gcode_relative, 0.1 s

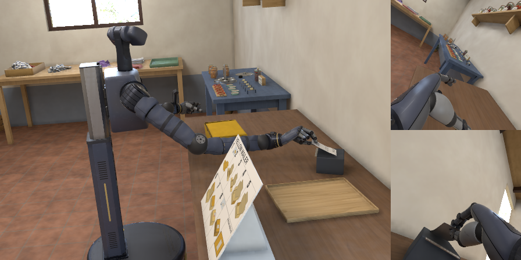R 803 -429 902, 76 -48 -43, 36 -23 90, 0, tips 15 41 124, 24 50 125, 7 52 124, -9 41 57, -21 40 52. L 471 327 909, 96 -11 -27, -11 -99 -1, 96, tips 15 12 123, 24 -106 124, 6 -106 125, -10 -40 66, -21 -39 59. Base. Camera -21 -1927 1517, 19 93 -31, 97 -22 -6

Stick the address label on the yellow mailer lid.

T1 G91 G1 X-0.2 Y-0.2 Z4.7 A-0.4 B-0.3 C0.0 S0.1
